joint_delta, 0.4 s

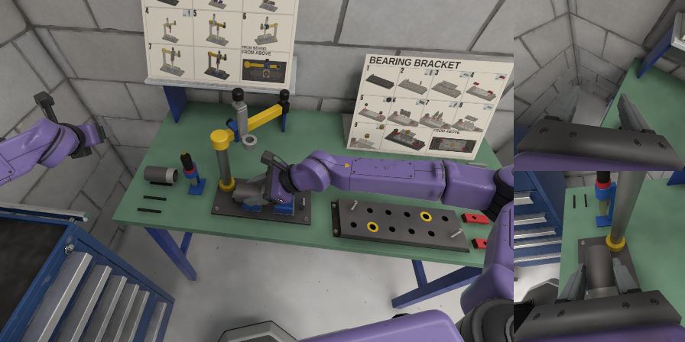R joints 76 58 81 115 76 32 -29, 489 -70 66, 30 68 -67, 95 -31 11, 48. L joints 107 59 62 99 34 51 55, 679 324 180, 79 6 -62, 8 -100 0, 70. Torso joints 755. Base. Head -11 52. Camera 123 -14 643, 60 -12 -79, -19 -98 0

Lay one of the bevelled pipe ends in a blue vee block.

R499499499499498499501512 B500500500
